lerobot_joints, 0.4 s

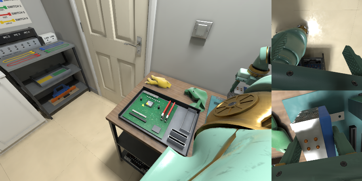R joints 39 116 -95 67 -53 63 -11, 69 -772 140, 0 0 -100, -97 -24 0, 56. L joints 53 127 -63 127 127 -80 -64, 221 519 218, 1 0 -100, 100 0 1, 110. Torso joints 345. Base. Head -43 43. Camera 124 -57 567, 53 -50 -68, -68 -73 0
{"right_j1.pos": 39.0, "right_j2.pos": 116.3, "right_j3.pos": -94.8, "right_j4.pos": 66.8, "right_j5.pos": -52.8, "right_j6.pos": 63.5, "right_j7.pos": -10.7, "right_grip.pos": 51, "left_j1.pos": 52.9, "left_j2.pos": 126.8, "left_j3.pos": -63.0, "left_j4.pos": 127.0, "left_j5.pos": 126.9, "left_j6.pos": -79.6, "left_j7.pos": -63.6, "left_grip.pos": 100, "t1.pos": 345.3, "forward.pos": 0.0, "left.pos": 0.0, "turn_left.pos": 0.0, "pan.pos": -43.1, "tilt.pos": 42.9}

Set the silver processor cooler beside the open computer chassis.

{"right_j1.pos": 33.8, "right_j2.pos": 123.6, "right_j3.pos": -86.6, "right_j4.pos": 71.3, "right_j5.pos": -54.9, "right_j6.pos": 69.4, "right_j7.pos": -10.4, "right_grip.pos": 41, "left_j1.pos": 52.9, "left_j2.pos": 126.7, "left_j3.pos": -63.1, "left_j4.pos": 126.9, "left_j5.pos": 126.9, "left_j6.pos": -79.6, "left_j7.pos": -63.7, "left_grip.pos": 100, "t1.pos": 345.3, "forward.pos": 0.0, "left.pos": 0.0, "turn_left.pos": 0.0, "pan.pos": -43.0, "tilt.pos": 42.9}
